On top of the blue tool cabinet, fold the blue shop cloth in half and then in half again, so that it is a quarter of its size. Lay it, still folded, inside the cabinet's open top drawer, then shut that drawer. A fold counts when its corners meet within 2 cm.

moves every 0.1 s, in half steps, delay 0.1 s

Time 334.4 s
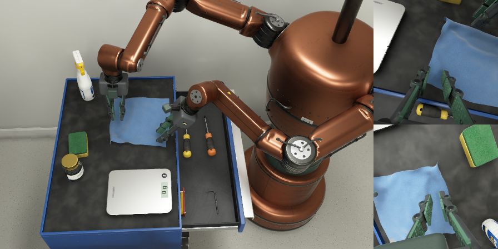C554 R442797481496599488400496499019e496722560 L483805462447585497494500600030e594765418

R523508607515500505500 L502522500
R522512603515500505500e524496570 L500518500
R518520588513500505500 L502512500
R516530569510500502500
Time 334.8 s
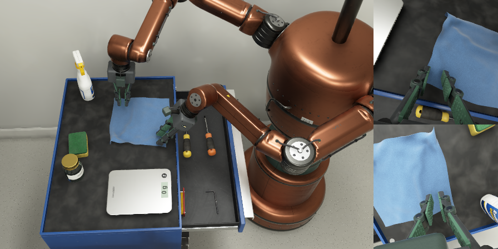C554 R445799499492600496400492498015e499721574 L483809462447585497494500600030e594768418

R511540543506500501500 L506502501
R507544524504500501497 L508500500
R502542511 L510500500
R501536504 L511500498
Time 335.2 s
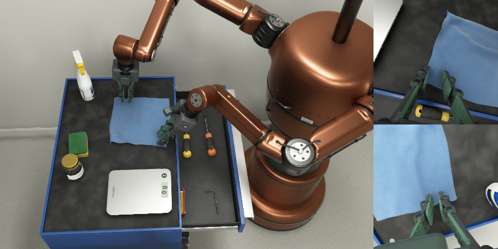C554 R447806506491600499400491498012e501723580 L484809463447585497495500600030e594769418

R502524500
R500514500500500500512 L506500499
R496504499
R490500498500500500522
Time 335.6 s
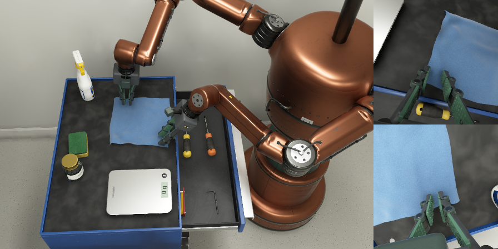C554 R447810507491600500400491498016e501724580 L485809462447585497495500600030e595769417

R486498499
R486500499500500500519 L500500500
R486500499500500498500
R486502499501500496517
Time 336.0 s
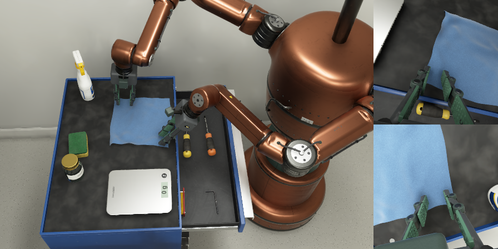C554 R445809506491600500400491498043e500724579 L486809462447585497494500600030e595769417

R484504501499500494500
R484504501500500492517
R484504501500500492500
R484504499501500494500
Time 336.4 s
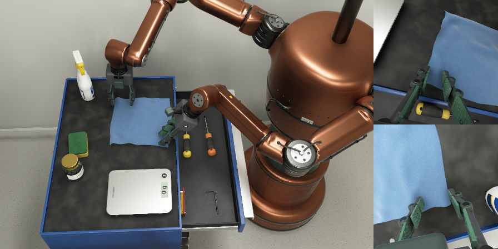C554 R442810506496600500400496498065e499724576 L485809462447585497494500600030e595769417

R488504498501500494500
R494502499500500492500
R498488500
R500470500500500500500
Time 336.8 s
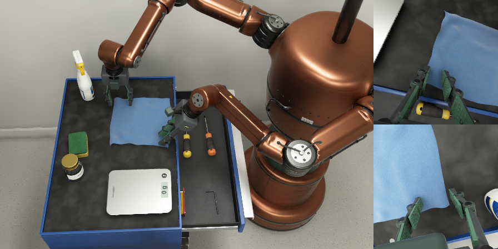C554 R440810506501600500400501498067e498725572 L485809462447585497495500600030e595769417

R500452500
R502444498502500502463e508478502
R501446486e502480488
R501454474
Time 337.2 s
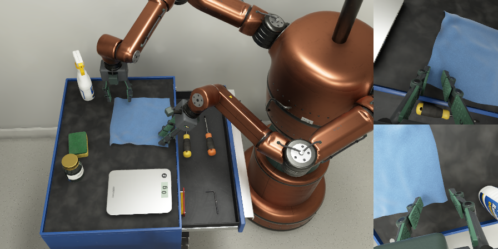C554 R440803506500600500400500498065e498723573 L485809463447585497495500600030e595769417

R501468474500500500500
hold
hold
hold
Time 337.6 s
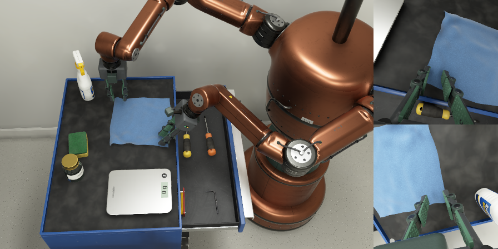C554 R440798502500600500400500498032e498721570 L485809462447585497495500600030e595769417

hold
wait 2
R493506515510500500487
R486512528520500500477 L500502500
R480520539529502500500
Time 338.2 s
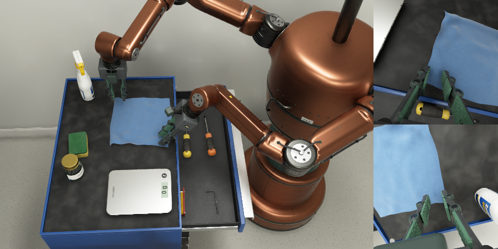C554 R440798503500600501400500498028e498721569 L485809463447585497495500600030e595769417

R477524540529502500478
R482532535524500501500
R489538524516500501500
R498538512
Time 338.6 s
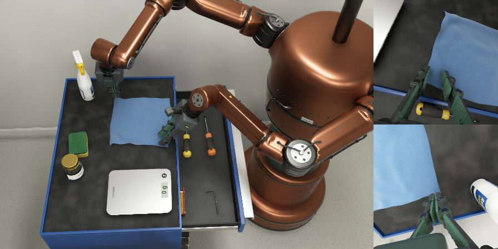C554 R436802510500599517400501498000e496723563 L485809463447585497494500600030e595769417

R503532505
R506522501
R508518502
R506512501
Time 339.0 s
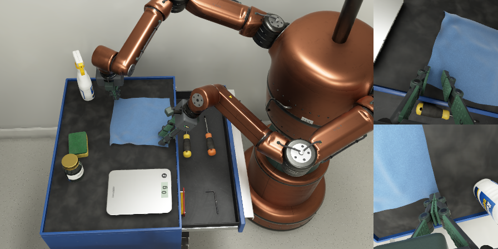C554 R436808511500598521400500499000e495725562 L485809463447585497494500600030e595769417

R504508499
R500502498
R498500498
R494500499
